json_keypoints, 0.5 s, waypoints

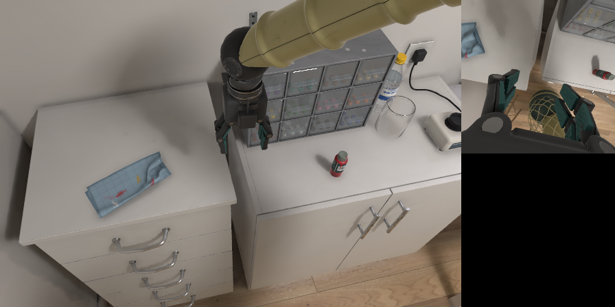R 721 -338 284, 1 1 -100, -77 -64 -1, 77. Camera 478 69 892, 33 -48 -81, -84 -54 -1
{"arm": {"points": [719.9, -339.4, 403.6, 758.2, -307.2, 284.3, 683.7, -369.4, 283.0]}}

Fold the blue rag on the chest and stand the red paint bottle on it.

{"arm": {"points": [593.6, -483.2, 351.1, 628.3, -452.2, 231.5, 560.4, -512.9, 230.7]}}
